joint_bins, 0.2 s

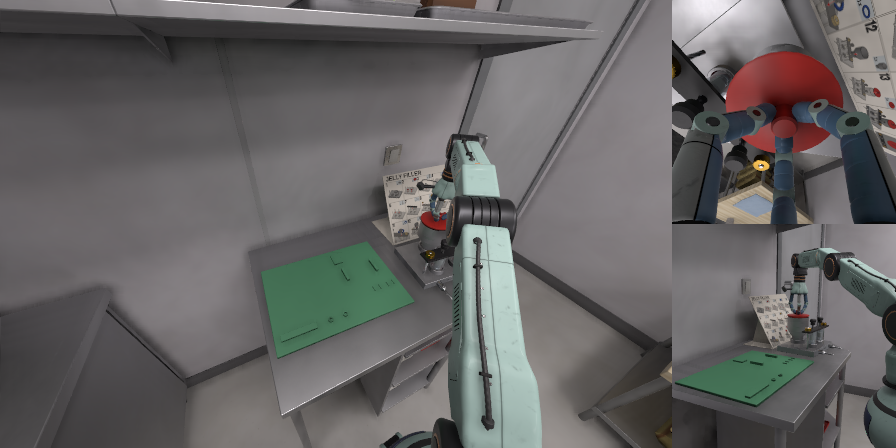R joints 48 54 31 6 90 22, 452 -493 195, 0 0 -100, 35 -94 0, 18, tips 0 -17 146, 15 8 146, -14 8 146. Torso joints 280. Base. Camera 48 167 665, 70 -39 -60, -49 -87 0

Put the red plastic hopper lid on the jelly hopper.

128 128 131 128 126 128 5 128 128 128 128 128 128 127 129 129 128 128 128 128
